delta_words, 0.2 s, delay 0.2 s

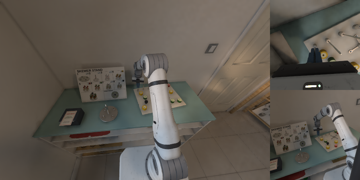R 31 596 680, 1 100 0, 99 -1 -12, 3. Base. Camera 671, 0 69 73, 100 0 0

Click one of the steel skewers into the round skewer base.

R left 1 up 19 near 1 close 3 B500500500
